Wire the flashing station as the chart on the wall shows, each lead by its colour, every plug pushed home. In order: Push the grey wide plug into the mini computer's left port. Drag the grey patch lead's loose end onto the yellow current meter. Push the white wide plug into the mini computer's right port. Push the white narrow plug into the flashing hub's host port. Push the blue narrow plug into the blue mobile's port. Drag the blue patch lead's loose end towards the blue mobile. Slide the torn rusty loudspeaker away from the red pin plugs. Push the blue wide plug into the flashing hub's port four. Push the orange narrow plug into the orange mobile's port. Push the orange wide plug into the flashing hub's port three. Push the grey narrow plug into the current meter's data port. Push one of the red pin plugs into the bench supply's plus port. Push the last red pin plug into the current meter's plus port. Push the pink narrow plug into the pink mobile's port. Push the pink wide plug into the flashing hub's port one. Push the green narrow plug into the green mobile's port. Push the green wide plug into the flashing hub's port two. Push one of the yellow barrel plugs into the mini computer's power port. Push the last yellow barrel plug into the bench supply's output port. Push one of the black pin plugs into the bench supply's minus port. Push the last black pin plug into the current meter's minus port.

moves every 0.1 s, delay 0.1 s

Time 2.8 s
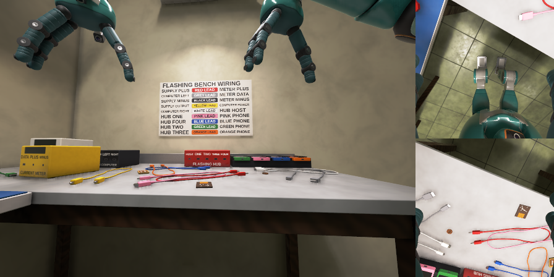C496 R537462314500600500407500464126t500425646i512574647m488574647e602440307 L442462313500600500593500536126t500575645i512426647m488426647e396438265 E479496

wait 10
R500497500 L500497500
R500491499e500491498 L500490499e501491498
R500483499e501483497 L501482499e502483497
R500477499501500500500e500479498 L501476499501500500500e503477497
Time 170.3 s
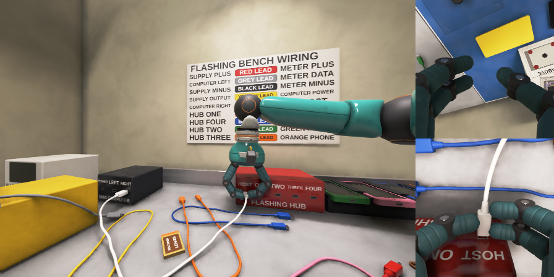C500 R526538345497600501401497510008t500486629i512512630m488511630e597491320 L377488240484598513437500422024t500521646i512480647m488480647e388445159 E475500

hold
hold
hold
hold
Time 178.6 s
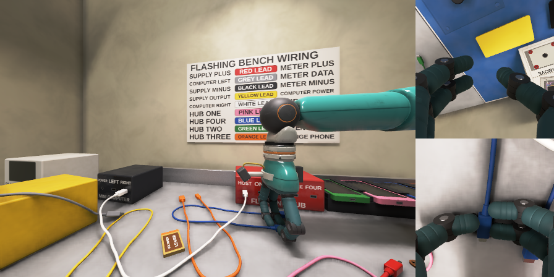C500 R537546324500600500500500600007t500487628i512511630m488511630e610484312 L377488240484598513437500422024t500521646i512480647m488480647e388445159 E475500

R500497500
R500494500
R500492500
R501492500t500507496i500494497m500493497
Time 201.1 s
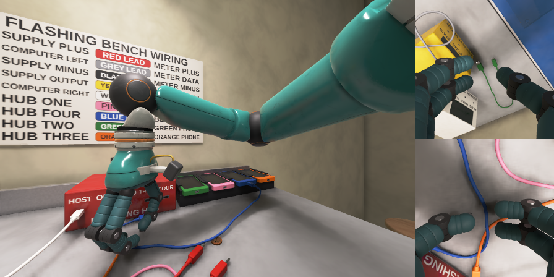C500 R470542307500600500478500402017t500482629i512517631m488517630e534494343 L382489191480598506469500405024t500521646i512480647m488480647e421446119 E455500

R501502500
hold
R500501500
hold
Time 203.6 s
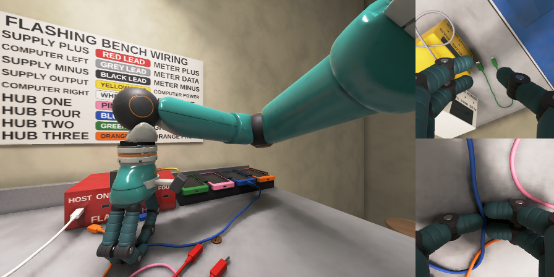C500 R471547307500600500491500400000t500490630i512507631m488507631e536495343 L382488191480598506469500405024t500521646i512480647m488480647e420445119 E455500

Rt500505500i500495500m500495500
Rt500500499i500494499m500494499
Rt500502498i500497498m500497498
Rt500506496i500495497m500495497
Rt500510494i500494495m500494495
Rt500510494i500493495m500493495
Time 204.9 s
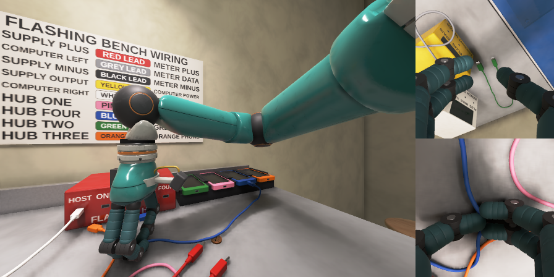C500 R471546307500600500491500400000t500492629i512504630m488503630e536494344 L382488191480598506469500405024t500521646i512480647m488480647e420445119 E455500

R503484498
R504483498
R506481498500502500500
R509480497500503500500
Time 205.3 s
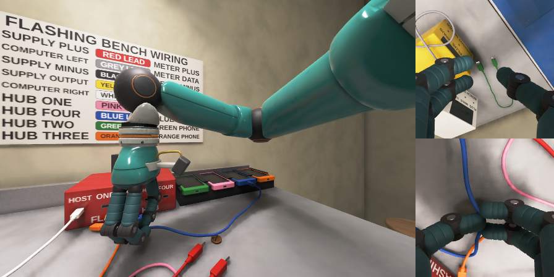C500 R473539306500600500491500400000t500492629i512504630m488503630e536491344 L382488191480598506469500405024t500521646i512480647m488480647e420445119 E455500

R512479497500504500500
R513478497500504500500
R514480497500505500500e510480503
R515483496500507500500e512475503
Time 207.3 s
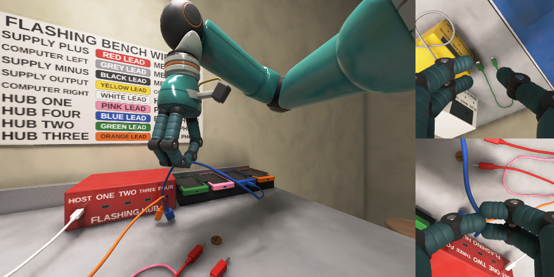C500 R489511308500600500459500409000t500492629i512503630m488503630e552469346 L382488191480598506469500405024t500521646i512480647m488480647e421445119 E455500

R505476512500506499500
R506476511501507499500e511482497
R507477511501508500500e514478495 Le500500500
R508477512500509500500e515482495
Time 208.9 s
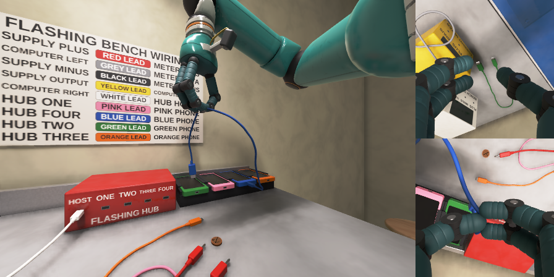C500 R497489327500600500435500424000t500492629i512503630m488503630e564457347 L383491197480598506469500405024t500521646i512480647m488480647e421447125 E455500

hold
hold
hold
hold
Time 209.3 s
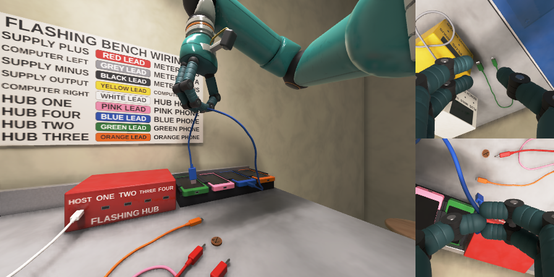C500 R497489327500600500436500424000t500492629i512503630m488503630e564457347 L383491197480598506469500405024t500521646i512480647m488480647e421447125 E455500

hold
hold
hold
hold
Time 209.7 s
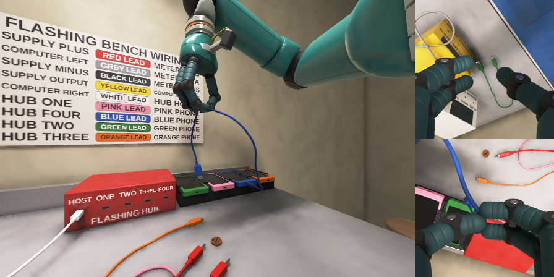C500 R497489327500600500436500424000t500492629i512503630m488503630e564457347 L383491197480598506469500405024t500521646i512480647m488480647e421447125 E455500

hold
hold
hold
hold
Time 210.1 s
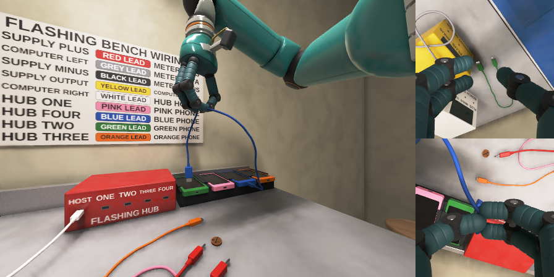C500 R496487321500600500436500423000t500492629i512503630m488503630e563455342 L382489191480598506469500405024t500521646i512480647m488480647e421446119 E455500

hold
hold
hold
hold
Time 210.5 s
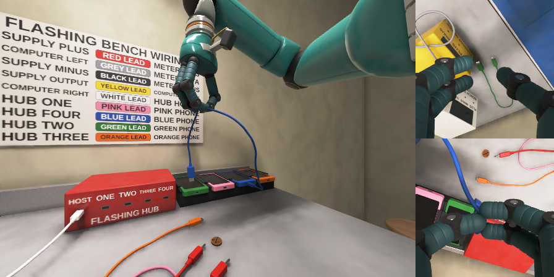C500 R497489327500600500436500424000t500492629i512503630m488503630e564457347 L383491197480598506469500405024t500521646i512480647m488480647e421447125 E455500

hold
hold
hold
hold
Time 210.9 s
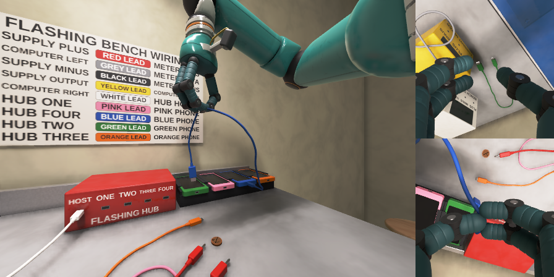C500 R497489327500600500436500424000t500492629i512503630m488503630e564457347 L383491197480598506469500405024t500521646i512480647m488480647e421447125 E455500

hold
hold
R505502500
R511504500500501500500
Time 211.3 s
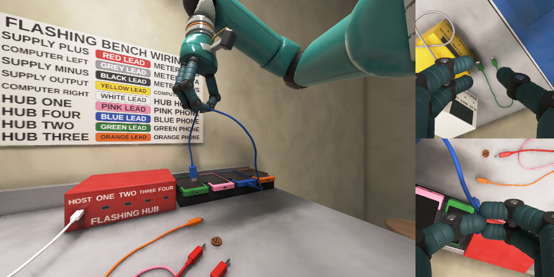C500 R497489327500600500436500424000t500492629i512503630m488503630e564457347 L383491197480598506469500405024t500521646i512480647m488480647e421447125 E455500

R517506500
R522507500500501500500
R525508501500501500500
R526508501500502500500
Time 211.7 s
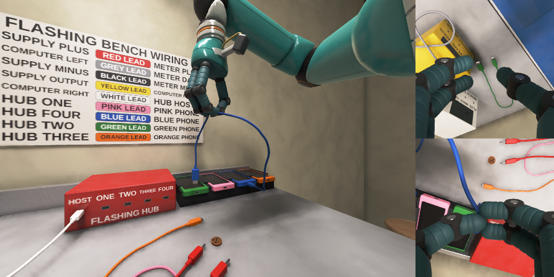C500 R504491327500600500435500424000t500492629i512503630m488503630e573456345 L383491197480598506469500405024t500521646i512480647m488480647e421447125 E455500

R526508501
R527508502500501500500
R527508502500501500500
R525509502500502500500
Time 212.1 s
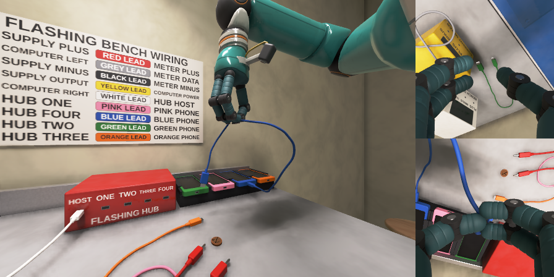C500 R516495328500600500433500426000t500492629i512503630m488503630e588452335 L383491197480598506469500405024t500521646i512480647m488480647e422447125 E455500

R521512503500502500500
R517516504500502500500e519494479
R513519506499502499500e512498485
R510521509498503498500e506499492
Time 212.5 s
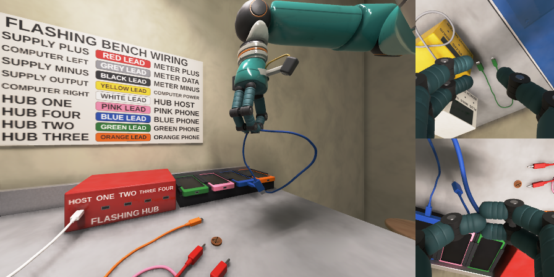C500 R524499323500600500431500428000t500492629i512503630m488503630e599446318 L382489191480598506469500405024t500521646i512480647m488480647e421446119 E455500

R511521510496503495500
R514519510493503493500
R515519507491503492500
R514518502492503493500
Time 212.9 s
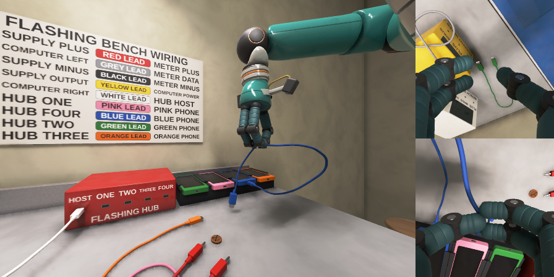C500 R530507327507600493428500431000t500492629i512503630m488503630e599445317 L382488191480598506469500405024t500521646i512480647m488480647e421445119 E455500

R512519495493502493500
R511519489494502494500
R510519486495502495500
R509519485495502495500
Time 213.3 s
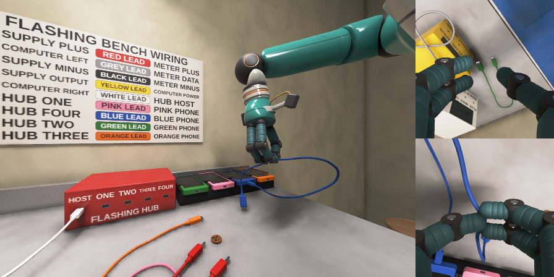C500 R536515325516597481425500434000t500492629i512503630m488503630e598446319 L382488191480598506469500405024t500521646i512480647m488480647e420445119 E455500

R508521485494501495500
R508522487494502495500
R508521488495502496500
R507521489496502497500
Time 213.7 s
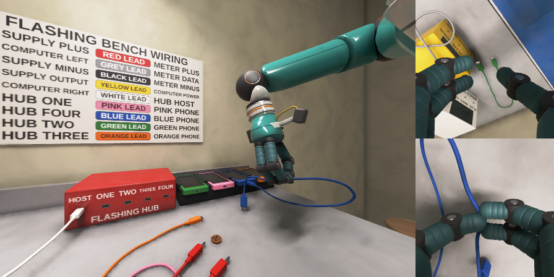C500 R540524319523593472423500436000t500492629i512503630m488503630e596447321 L382488191480598506469500405024t500521646i512480647m488480647e420445119 E455500

R507522489496503497500
R507522489496503497500
R506517490497502497500
R504512493498502498500
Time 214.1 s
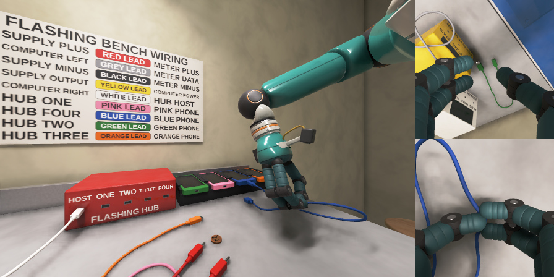C500 R543534313526590466421500439000t500492629i512503630m488503630e595450324 L382488191480598506469500405024t500521646i512480647m488480647e420445119 E455500

R501507496
R500502499
hold
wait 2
R500500500500498500500
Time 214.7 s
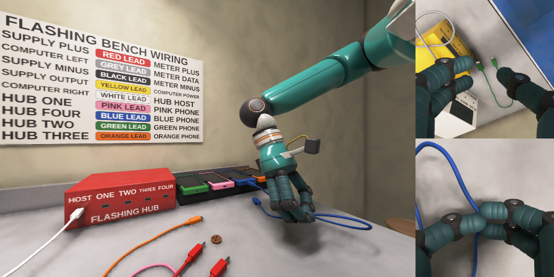C500 R544537311527589463420500440000t500492629i512503630m488503630e594451325 L382488191480598506469500405024t500521646i512480647m488480647e420445119 E455500

R499501499500495500500
R498502497500492500500
R497503497500489500500
R496504496500486500500
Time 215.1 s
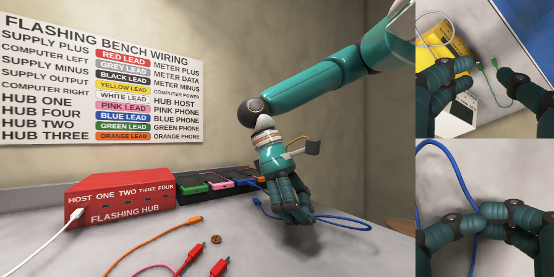C500 R543538311530589466426500433000t500492629i512503630m488503630e593452326 L382488191480598506469500405024t500521646i512480647m488480647e420445119 E455500

R496505495500485500500
R495505495500486500500
R495505496500487500500
R497504497500490500500
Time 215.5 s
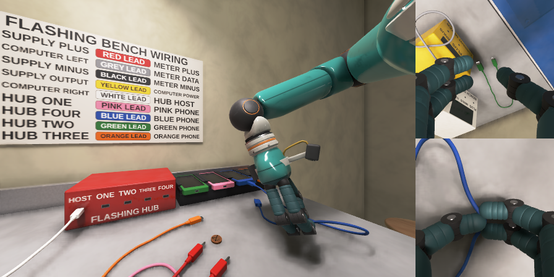C500 R542540309537589473442500419000t500492629i512503630m488503630e589457331 L382488191480598506469500405024t500521646i512480647m488480647e420445119 E455500

R499502498500494500500
hold
R500500500
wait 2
Rm500495497
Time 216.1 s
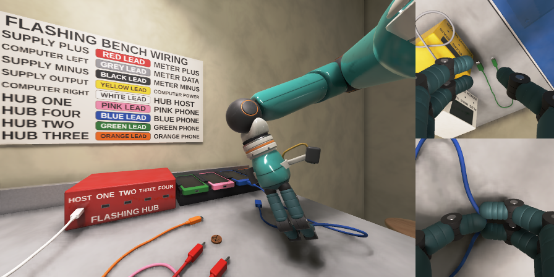C500 R541540308539589476448500415000t500492629i512503630m488503630e587460333 L382488191480598506469500405024t500521646i512480647m488480647e420445119 E455500

Rt500502497i500500498m500500498
Rt500492500i500511500m500511500
Rt500485501i500517500m500517500
Rt500484502i500518501m500518501
hold
Rt500496500i500505500m500505500
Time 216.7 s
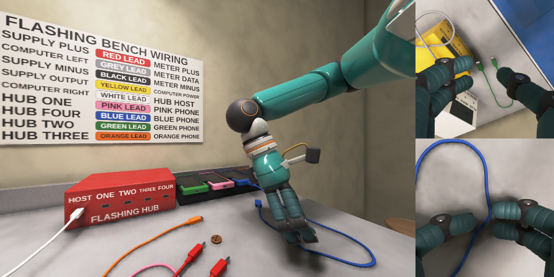C500 R541540308539589476448500415023t500479630i512519630m488519630e587460333 L382488191480598506469500405024t500521646i512480647m488480647e420445119 E455500

hold
hold
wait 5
R499497501t500506499i500495500m500495500
R497493502t500506499
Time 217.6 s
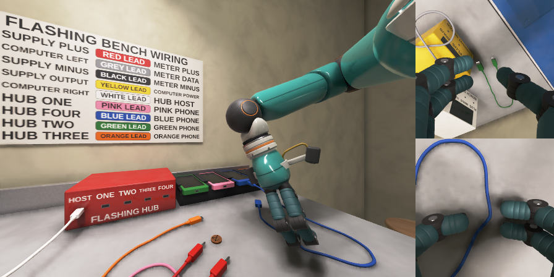C500 R541540308539589476448500415028t500476630i512522630m488522630e587460333 L382488191480598506469500405024t500521646i512480647m488480647e420445119 E455500

R494488504t500505500
R492484505501502500500t500501500i500499500m500499500
R491484506502505501500i500499500m500499500
R490486507503509503500i500498500m500498500
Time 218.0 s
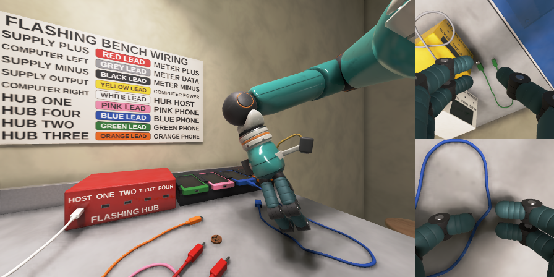C500 R539536310539589476447500415018t500482629i512517630m488517630e586459333 L382488191480598506469500405024t500521646i512480647m488480647e420445119 E455500

R489490508504512504500t500503498i500496499m500496499
R488494508505515504500t500501500i500499500m500499500
R488495508506516504500m500501501
R488495507506516504500
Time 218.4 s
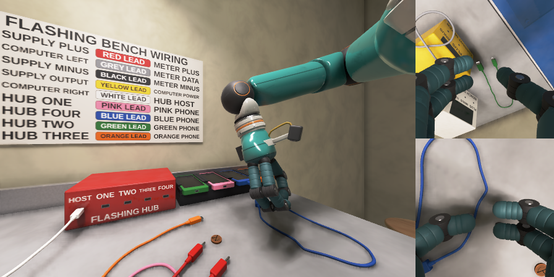C500 R534531313530592476433502426015t500483628i512515630m488515630e588456331 L382488191480598506469500405024t500521646i512480647m488480647e420445119 E455500

R487495507506516504500i500501501
R487495507506516505500
R488495507506516505500
R488495507506516504500
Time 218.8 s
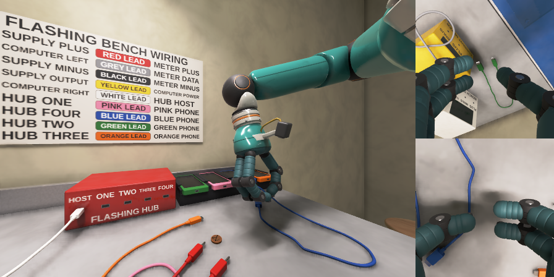C500 R527529317516596479415503447016t500483629i512516631m488516631e590453329 L382488191480598506469500405024t500521646i512480647m488480647e420445119 E455500

R488495507505516504500
R488495507505516504500
R488496507505517503500
R488498505505517502500
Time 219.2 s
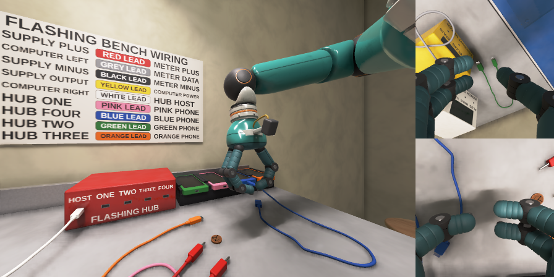C500 R522527319507598484406502467016t500483629i512516631m488517631e591452328 L382488191480598506469500405024t500521646i512480647m488480647e420445119 E455500

R488502504504517501500
R488504502503517500500
R487505502502517500500
R487506502502518500500
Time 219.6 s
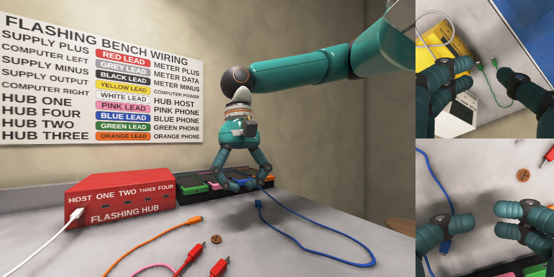C500 R517527321502599488400501493016t500483629i512516631m488517631e589454330 L382488191480598506469500405024t500521646i512480647m488480647e420445119 E455500

R488506502503518500500e490505508
R488505503503517499500
R488505503502517499500
R487507503502518499500
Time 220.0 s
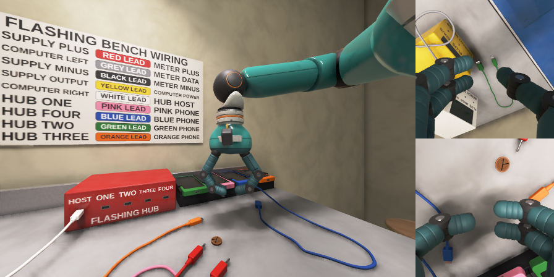C500 R511530322500600492403502523016t500483629i512516631m488517631e583459335 L382489191480598506469500405024t500521646i512480647m488480647e421445119 E455500

R487506503503518500500
R487505502503517500500
R488505502502517500500
R488506503502518499500
